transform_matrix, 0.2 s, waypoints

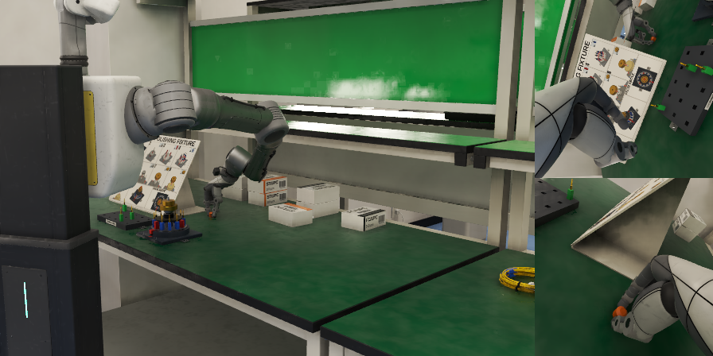R 722 -78 16, -10 7 -99, 56 83 0, 4, tips 16 36 134, 18 65 135, 7 48 72, -11 45 64. L 558 301 180, 44 26 -86, -64 76 -9, 10, tips 15 -32 134, 17 -70 135, 7 -47 80, -11 -44 71. Base. Camera -1227 -861 515, 94 28 -18, 28 -96 0
right matrix: -0.822 0.561 -0.101 0.722 0.557 0.828 0.070 -0.078 0.123 0.001 -0.992 0.016; gripper: 0.004; thumb: 0.016 0.036 0.134; index: 0.018 0.065 0.135; middle: 0.007 0.048 0.072; ring: -0.011 0.045 0.064
left matrix: -0.633 -0.639 0.436 0.558 -0.591 0.764 0.261 0.301 -0.500 -0.093 -0.861 0.180; gripper: 0.010; thumb: 0.015 -0.032 0.134; index: 0.017 -0.070 0.135; middle: 0.007 -0.047 0.080; ring: -0.011 -0.044 0.071
base: 0.000 0.000 0.000

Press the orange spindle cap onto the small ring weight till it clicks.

right matrix: -0.822 0.561 -0.101 0.722 0.556 0.828 0.070 -0.077 0.123 0.002 -0.992 0.019; gripper: 0.000; thumb: 0.018 0.053 0.129; index: 0.020 0.049 0.130; middle: 0.007 0.048 0.069; ring: -0.011 0.046 0.061
left matrix: -0.633 -0.639 0.436 0.559 -0.591 0.763 0.261 0.301 -0.500 -0.093 -0.861 0.180; thumb: 0.016 -0.032 0.134; index: 0.016 -0.070 0.135
